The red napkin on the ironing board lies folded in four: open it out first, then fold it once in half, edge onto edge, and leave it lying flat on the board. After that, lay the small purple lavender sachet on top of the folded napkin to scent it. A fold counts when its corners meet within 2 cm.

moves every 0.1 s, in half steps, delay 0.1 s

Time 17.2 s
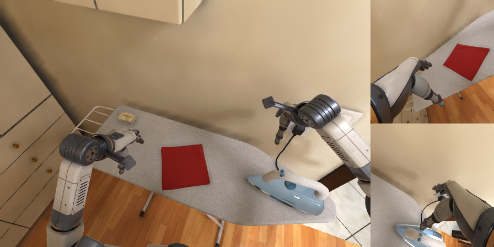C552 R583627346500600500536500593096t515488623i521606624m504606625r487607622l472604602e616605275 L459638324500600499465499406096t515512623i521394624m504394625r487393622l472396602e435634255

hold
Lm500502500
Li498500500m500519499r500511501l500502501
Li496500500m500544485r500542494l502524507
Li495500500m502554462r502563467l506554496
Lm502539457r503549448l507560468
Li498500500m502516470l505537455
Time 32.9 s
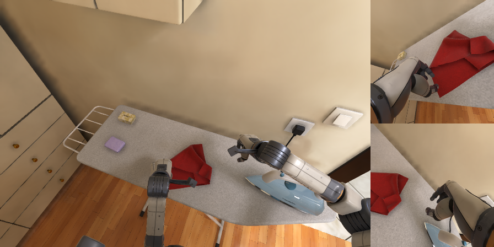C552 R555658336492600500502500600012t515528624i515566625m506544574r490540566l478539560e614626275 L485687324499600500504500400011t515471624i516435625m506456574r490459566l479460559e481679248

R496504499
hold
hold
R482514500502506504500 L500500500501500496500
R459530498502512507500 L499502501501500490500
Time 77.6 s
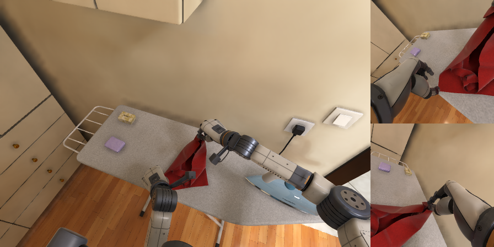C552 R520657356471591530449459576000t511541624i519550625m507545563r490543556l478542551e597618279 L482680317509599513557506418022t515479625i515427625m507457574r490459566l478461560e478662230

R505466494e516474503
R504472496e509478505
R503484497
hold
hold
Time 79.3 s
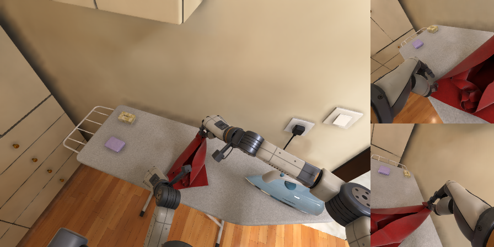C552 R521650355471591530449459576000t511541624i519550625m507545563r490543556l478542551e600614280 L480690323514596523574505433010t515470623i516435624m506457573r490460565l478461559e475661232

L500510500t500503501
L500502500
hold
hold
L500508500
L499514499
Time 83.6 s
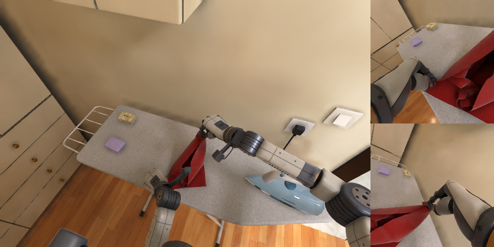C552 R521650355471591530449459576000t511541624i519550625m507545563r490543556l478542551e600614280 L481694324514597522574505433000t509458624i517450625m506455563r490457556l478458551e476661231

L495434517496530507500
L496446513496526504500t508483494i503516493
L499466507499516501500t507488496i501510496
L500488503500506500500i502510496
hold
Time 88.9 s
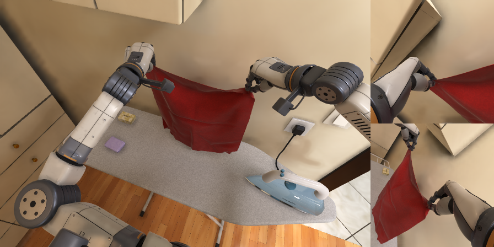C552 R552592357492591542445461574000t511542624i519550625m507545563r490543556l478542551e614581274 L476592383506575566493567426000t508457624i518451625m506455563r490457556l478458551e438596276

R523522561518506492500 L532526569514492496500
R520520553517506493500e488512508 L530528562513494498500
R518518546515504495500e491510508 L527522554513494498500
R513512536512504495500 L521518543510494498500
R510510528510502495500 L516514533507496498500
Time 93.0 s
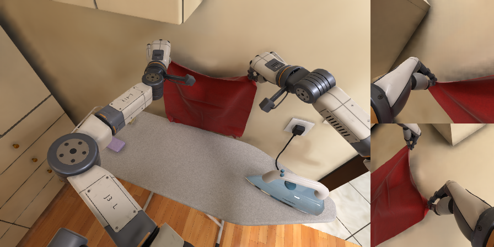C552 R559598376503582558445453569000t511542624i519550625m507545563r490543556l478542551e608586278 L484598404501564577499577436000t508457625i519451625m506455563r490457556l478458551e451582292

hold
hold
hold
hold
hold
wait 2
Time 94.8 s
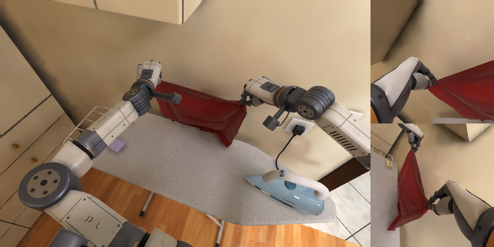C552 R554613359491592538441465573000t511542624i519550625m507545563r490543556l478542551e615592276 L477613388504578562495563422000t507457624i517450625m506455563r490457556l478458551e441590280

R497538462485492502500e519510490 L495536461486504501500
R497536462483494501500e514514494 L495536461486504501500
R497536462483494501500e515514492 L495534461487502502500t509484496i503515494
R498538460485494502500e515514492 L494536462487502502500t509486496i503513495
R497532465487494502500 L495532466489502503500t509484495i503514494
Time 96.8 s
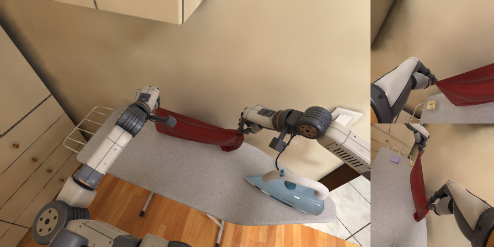C552 R552628343486598516436479573000t511542624i519550625m507545563r490543556l478542551e622598272 L476628371506588547490547413000t506455624i519456623m506454563r490457556l478458551e437614271

hold
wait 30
R500504497 L498504496499500501500
R493524481494500500500 L492522482493502502500
R485544463490498502500 L484544464490504502500
R482558451486498504500 L480558453487506502500
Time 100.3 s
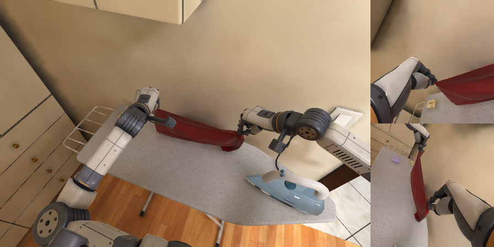C552 R551630341486598514435480574000t511542624i519550625m507545563r490543556l478542551e623599272 L475630370505589545489545412000t506455624i519456623m506454563r490457556l478458551e437616269

R480564447486500504500 L480562447485506502500t509486496i500509496
R479566446486500504500 L479564446483508504500t510483495i501511495
R479566446485498502500 L479566446483508504500t510481494i501513493e502526450
R479566446485498502500 L477566447483506504500t511479493i503515492e500518449
R479566446486500504500 L479566449483506504500t512476491i503516491
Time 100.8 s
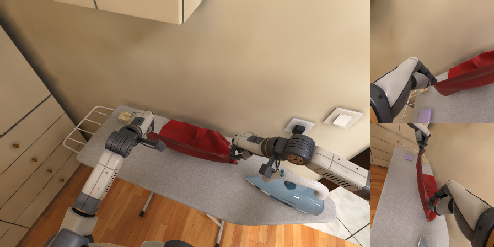C552 R546648326483598501435488575000t511542624i519550625m507545563r490543556l478542551e625607270 L470648354506595532482533407000t505455624i518457623m506454563r490457556l478458551e438628256

R479566446486500504500e501532493 L480566447486508504500t512475490i503515491
R480566444485500505500e504532490 L479566446486508504500t510485495i501506497
R480566444486500506500e504538487 L479566446486506504500t509492498i500501500
R480568444486500506500e499544486 L480568447485506505500
R481568446486500506500e499546483 L480566447486508504500
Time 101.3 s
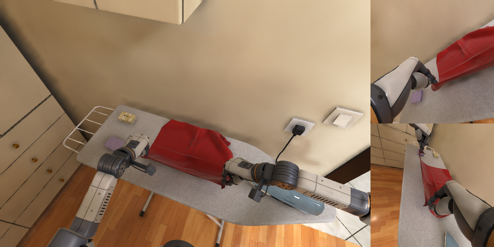C552 R540666311478597488435495576000t511542624i519550625m507545563r490543556l478542551e626617267 L464666339504598518476519405000t507450623i519462621m506453562r490457556l478458551e440633243

R481566446488502508500e499546480 L480566447486508504500
R481564446491502508500 L479564446486508504500
R481560446491500508500 L479558449488506505500e519518466
R483552447491500508500 L480552450489506503500e522522466
R485542454493500507500 L483542456492506503500e515510471
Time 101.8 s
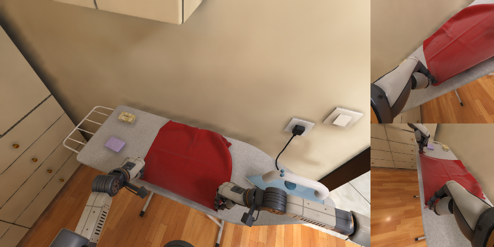C552 R534684295472593477436499577000t511542624i519550625m507545563r490543556l478542551e626630261 L458684323502600505468506405000t507451623i519461621m506453562r490457556l478458551e443635232

R487534461495500506500 L484532461495504503500e516510474
R491526468496500504500 L487524470496502502500e520518480
R495512482497500503500 L493514483497502500500e514514491
hold
R500500500
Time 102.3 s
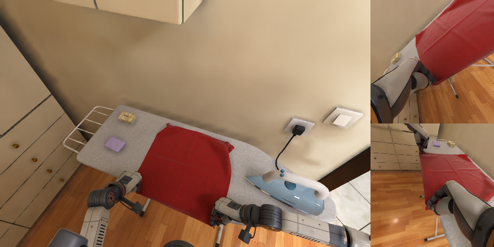C552 R531692285467590473436500577000t511542624i519550625m507545563r490543556l478542551e625637256 L455692313500600500465501406000t507451623i519461621m506453562r490457556l478458551e448638226

hold
L500498500503500500500
R500502500 L499502499512500495500
R499504499 L497504495522500490500
L495506493529500488500t509490497i501503498
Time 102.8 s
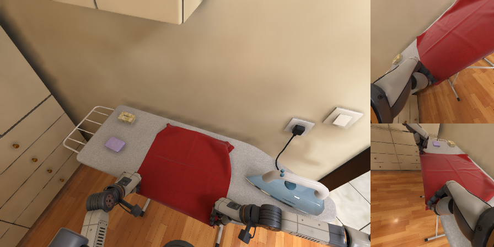C552 R531692285467590473436500577000t511542624i519550625m507545563r490543556l478542551e625637256 L455692313503600507465507407000t507451623i519461621m506453562r490457556l478458551e449639224

R500502500 L495506493529500488500t509491498i501502499
R500504500 L495506493529500488500i500502499
R500504497 L494508495529500488500t507490497i499503498
R500504497 L494508495531500490500t507491498i499502499
L495508493531500490500
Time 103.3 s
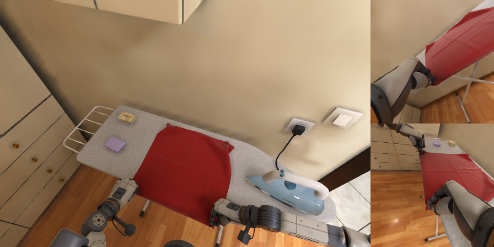C552 R531693285467590473436500577000t511542624i519550625m507545563r490543556l478542551e625638256 L455694312513593534468537413000t508451623i520460621m506453563r490457556l478458551e460646216

R500504500 L495508493529502488500i500503499
L497508495528502490500t509488496i500504498
R499502499 L499506499517500493500t510486495i501506497
Lt509484495i501508496
Lt509487496i501506497
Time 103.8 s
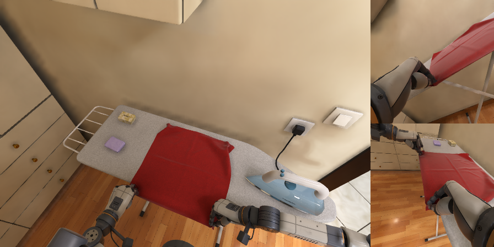C552 R530694285467590473436500577000t511542624i519550625m507545563r490543556l478542551e624638256 L455695312521582554472558423000t507451623i519461621m506454562r490457556l478458551e472654218

Lt509491498i500502499
Li500502499
Lt509489497i500503498
hold
Lt509490497i499502499
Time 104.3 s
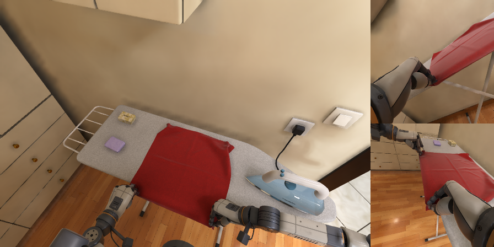C552 R530694285467590473436500577000t511542624i519550625m507545563r490543556l478542551e624638256 L454695312521582554472558423000t507452623i521461621m506453563r490457556l478458551e472654218

Li497501499
Li498503498
hold
hold
hold
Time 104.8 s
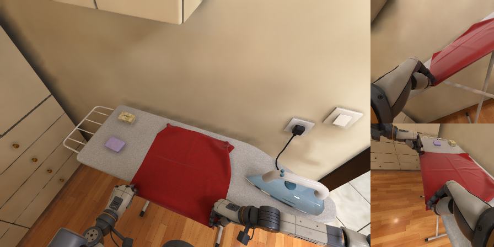C552 R530694285467590473436500577000t511542624i519550625m507545563r490543556l478542551e624638256 L454695312521582554472557423000t506452623i519460621m506454562r490457556l478458551e472654218

hold
R499472499 L499470499499500501500
R497444497499502499500 L499440499495500503500
R498424496 L498422496492500503500
R497418495497502500500 L498414496492500503500
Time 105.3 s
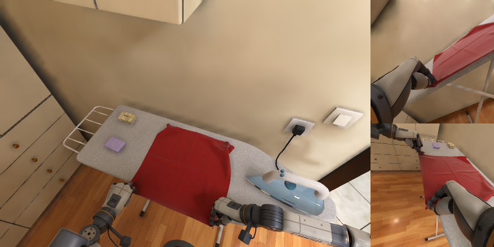C552 R530686284467590473437501578000t511542624i519550625m507545563r490543556l478542551e625636257 L454687312519584551471555422000t506452623i519460621m506454562r490457556l478458551e470651215

R496412496497502500500e506458524 L497408497492502503500
R494410495497502500500e504454528 L499406499492502503500e467466492
R494410495 L499408499492500503500t510489497i501503498e483492507
R496410496497500500500 L497408497492500503500e485502516
R496408496497502500500 L497408497490500502500t509487496i500505498e477498525
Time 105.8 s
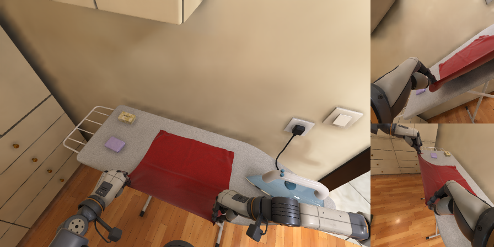C552 R529661283466590472439501579000t511542624i519550625m507545563r490543556l478542551e627625263 L453661311516588544468547418000t508451623i520462620m506454562r490457556l478458551e461642211

R496408496 L496408496492500500500t508486495i500506497e468488527
R497406497497500497500 L497406497493500502500t508485494i500509495e462486533
R497406497497500497500 L499408499495500503500t508482493i501512493e458482538
R499408499 L500408500496500502500t509480492i502513493e457480545
R499410499497502500500 L500410500494500500500e456474552
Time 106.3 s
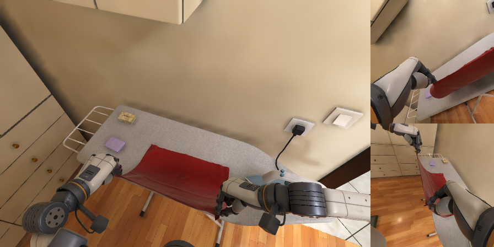C552 R528635282467590471440504580000t511542624i519550625m507545563r490543556l478542551e625610270 L452635310514591538468541415000t508449622i519462620m506453562r490457556l478458551e452639219

R500408500 L500410500496500502500e455464551
R500410500499500499500 L500410500496500502500t510483493i502510494e456462558
R499416499499500499500 L500416500496500502500t509485495i501508496e461460559
R499420499 L500420500496500502500t509488496i501505497
R500432500499500499500 L500434500t509486495i501508496
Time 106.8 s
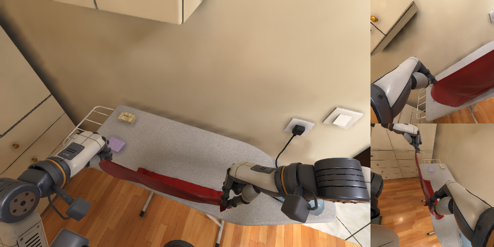C552 R528611282467590470441505580000t511542624i519550625m507545563r490543556l478542551e622594272 L452610310513593534467537413000t507450623i519461621m506453562r490457556l478458551e440630234

R500442500 L500442500497500500500t508492498i500502499
R500454500 L500454500t508492498
R500464500 L500466500499500501500t509490498i501504498
R500478500 L500480500t509487496i501507497
Lt509484494i501509495
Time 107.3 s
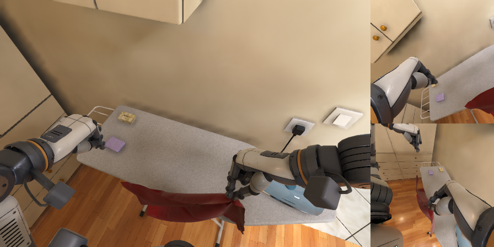C552 R528597282468590470441506580000t511542624i519550625m507545563r490543556l478542551e619585272 L452597310512594532467535412000t508453624i520460622m506453563r490457556l478458551e435619243

R499500501499502501500 Lt508500501i497490504m500502501r500500501l501501501
Lt508503501m500503505r500501504l501502504
L500500500m500503508r500502506l501502505
Lm500502508r500502507l501502505
Lt507498499i500498501m500500502r500500502l500500502
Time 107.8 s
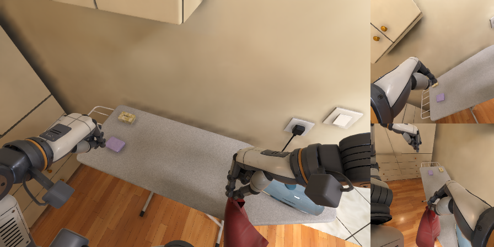C552 R528597282467589469441506581000t511542624i519549625m507545563r490543556l478542551e618585272 L452597310512594532467534412000t507453623i518457623m506456569r490459561l479460555e434619244

Lt507500500i500496502
Lm500500499l500499499
Lt506504502i500492503m500500502r500500501l501500501
Lm500500503r500501502l501501502
Lt505504502i500492503m500500503r500501503
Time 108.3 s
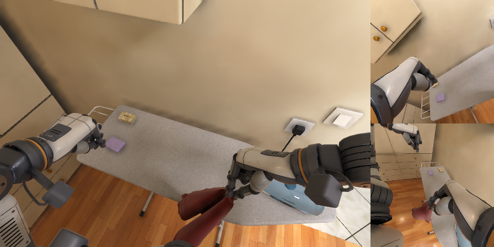C552 R528597282467589469441506581000t511542624i519549625m507545563r490543556l478542551e619585272 L452597310512594532467535412000t508453622i519456623m506456571r490459563l479460557e434619244

Lt505504501m500500502l500500502
Lm500500502r500500502
Lt504505501l500500501
Li501492503
Lt504503501i501493502
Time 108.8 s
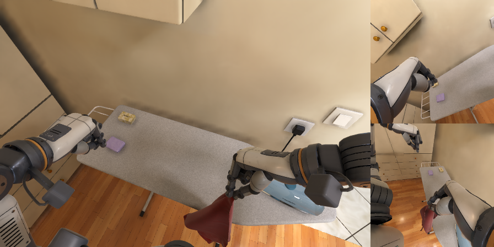C552 R528597282467589469441506581000t511542624i519549625m507545563r490543556l478542551e619585272 L452597310512594532467535412000t508454622i519456623m506456574r490460566l479461559e434619244

Li501494502
Lt503501501i501497501m500500499r500500499l500500499
hold
hold
Lt503502501i500496502
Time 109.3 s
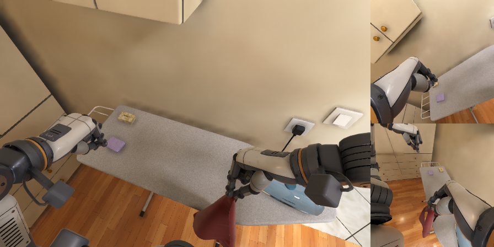C552 R528597282467589469441506581000t511542624i519549625m507545563r490543556l478542551e619585272 L452597310512594532467534412000t509455622i520454624m506456573r490460565l478461559e434619244

Lt502503501
Lt502502500i500497501
Lt503500500i501499501m500500498r500500498l501500499
Lt503499500m500500497r500500497l501499498
Li500501500m500500497l501500498
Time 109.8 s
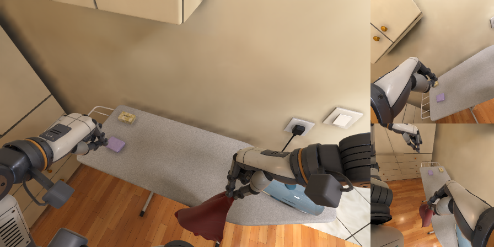C552 R528597282467589469441506581000t511542624i519549625m507545563r490543556l478542551e619585272 L452597310512594532467535412000t510455622i521451625m506456572r490460564l479461558e434619244

Lt502501500i500498500r500499498l500500498
Lt502500500i500499500m500501500r500499500l500500499
Lt502499500i500501500m500500499r500499500
Li500501500r500500499
Lr500500499
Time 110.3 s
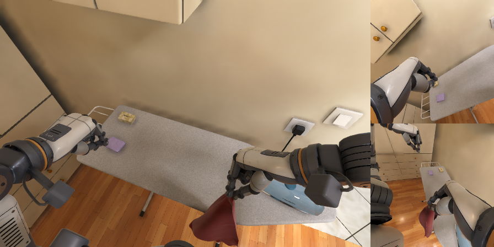C552 R528597282467589469441506581000t511542624i519549625m507545563r490543556l478542551e619585272 L452597310512594532467535412000t510455622i521451625m506456569r490459562l479460556e434619244

Lr500500499l500500499
hold
Lm500500499
hold
hold
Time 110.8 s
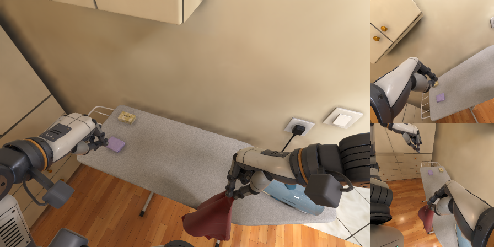C552 R528597282467589469441506581000t511542624i519549625m507545563r490543556l478542551e619585272 L452597310512594532467535412000t510455622i521451625m506456568r490459561l478460555e434619244

hold
hold
hold
hold
hold
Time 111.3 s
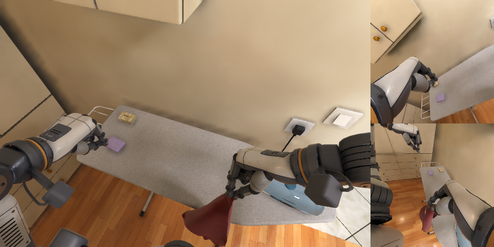C552 R528597282467589469441506581000t511542624i519549625m507545563r490543556l478542551e619585272 L452597310512594532467535412000t510455622i521451625m506456568r490459561l478460555e434619244

hold
hold
hold
hold
hold
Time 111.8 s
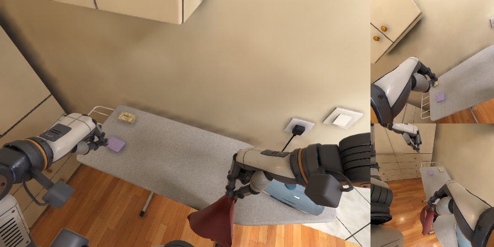C552 R528597282467589469441506581000t511542624i519549625m507545563r490543556l478542551e619585272 L452597310512594532467535412000t510455622i521451625m506456568r490459561l478460555e434619244

hold
hold
hold
hold
hold
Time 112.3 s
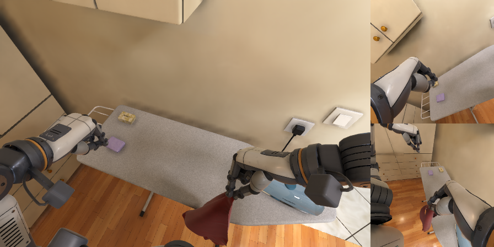C552 R528597282467589469441506581000t511542624i519549625m507545563r490543556l478542551e619585272 L452597310512594532467535412000t510455622i521451625m506456568r490459561l478460555e434619244

hold
hold
hold
hold
hold
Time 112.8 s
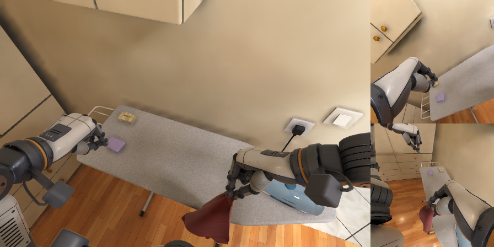C552 R528597282467589469441506581000t511542624i519549625m507545563r490543556l478542551e619585272 L452597310512594532467534412000t510455622i521451625m506456568r490459561l478460555e434619244

hold
hold
hold
hold
Li499501499
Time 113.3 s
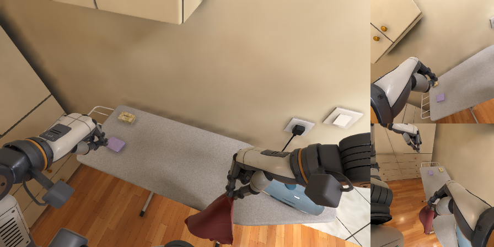C552 R528597282467589469441506581000t511542624i519549625m507545563r490543556l478542551e619585272 L452597310512594532467534412000t510455622i521451625m506456568r490459561l478460555e434619244

hold
Lt503499500
Li500501500
hold
hold
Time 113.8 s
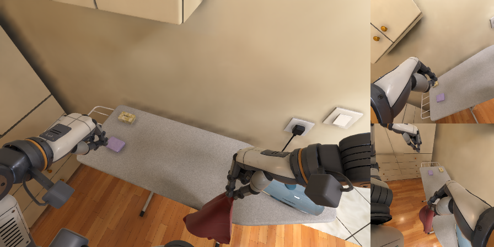C552 R528597282467589469441506581000t511542624i519549625m507545563r490543556l478542551e619585272 L452597310512594532467534412000t510455622i521451625m506456568r490459561l478460555e434619244

Lt502499500
hold
hold
hold
hold
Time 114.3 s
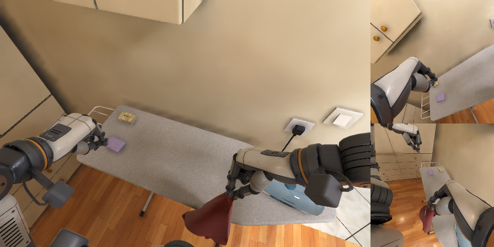C552 R528597282467589469441506581000t511542624i519549625m507545563r490543556l478542551e619585272 L452597310512594532467534412000t510455622i521451625m506456568r490459561l478460555e434619244

hold
hold
hold
hold
hold
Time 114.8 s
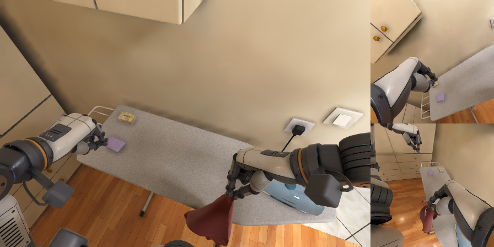C552 R528597282467589469441506581000t511542624i519549625m507545563r490543556l478542551e619585272 L452597310512594532467535412000t510455622i521451625m506456568r490459561l478460555e434619244

Li500501500
hold
hold
hold
hold
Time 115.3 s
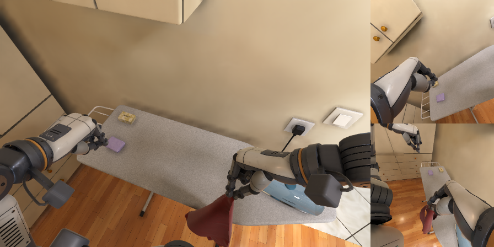C552 R528597282467589469441506581000t511542624i519549625m507545563r490543556l478542551e619585272 L452597310512594532467535412000t510455622i521451625m506456568r490459561l478460555e434619244

Lt502500500
hold
hold
Lt502499500
hold
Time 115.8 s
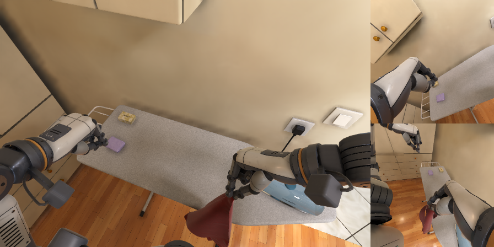C552 R528597282467589469441506581000t511542624i519549625m507545563r490543556l478542551e619585272 L452597310512594532467535412000t510455622i521451625m506456568r490459561l478460555e434619244

hold
Lm500500501
hold
Ll501500501
hold
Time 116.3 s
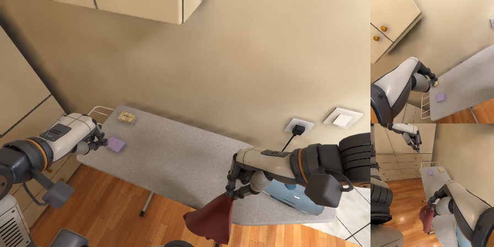C552 R528597282467589469441506581000t511542624i519549625m507545563r490543556l478542551e619585272 L452597310512594532467535412000t510455622i521451625m506456569r490459561l478460555e434619244

hold
hold
hold
hold
hold
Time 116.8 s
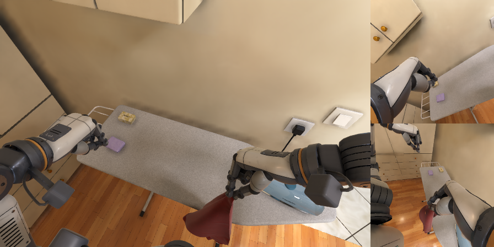C552 R528597282467589469441506581000t511542624i519549625m507545563r490543556l478542551e619585272 L452597310512594532467535412000t510455622i521451625m506456569r490459561l479460556e434619244

hold
hold
hold
hold
hold
hold
Lt502500500
hold
hold
Lt502499500
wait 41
Lt501502500i500497501m500500501
Lt499515503i500483504m499501514r500502505l500501501
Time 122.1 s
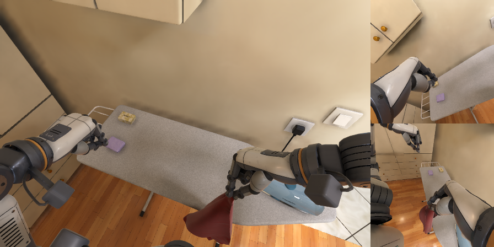C552 R528597282467589469441506581000t511542624i519549625m507545563r490543556l478542551e619585272 L452597310512594532467534412000t510455622i521451625m506456569r490459561l479460556e434619244

Lt500530504i502463503m498487539r500503527l502505514
Lt502547501i502456500m498457551r496472556l500493540
Lt504540499i502461496m499446538r496445553l495459550
Lt504525497m500457515r497435528l491436531
Lt502512498i500488497m500480502r501459504l494446504
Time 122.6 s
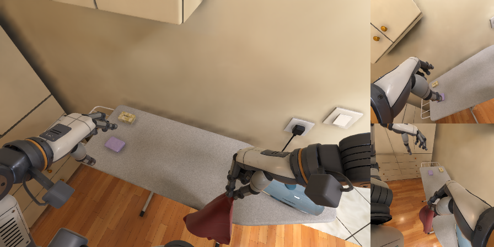C552 R528597282467589469441506581000t511542624i519549625m507545563r490543556l478542551e619585272 L452597310512594532467534412083t512504625i523401627m504411625r486422623l477438607e434619244

Lt501506498i499495498m500488499l497473493
Lr501494499l500490495
Lm500495500l500496498
R500494500e500490500 L500492500t501500500e500490497
R500480500e500478500 L500480500i499500500e500478497
